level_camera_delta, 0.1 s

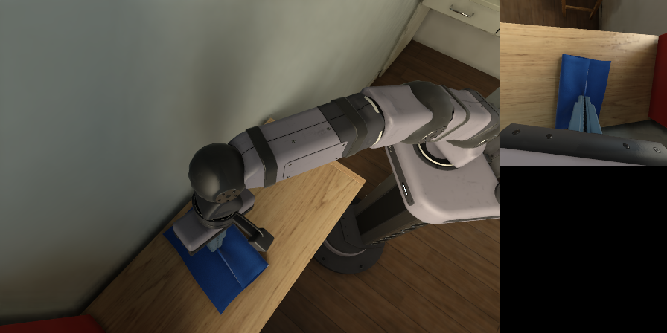R -86 557 94, -15 98 -13, -74 -20 -64, 3. Camera 1664, -2 90 43, 100 2 0

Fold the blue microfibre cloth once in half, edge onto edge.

R475510476491500509502
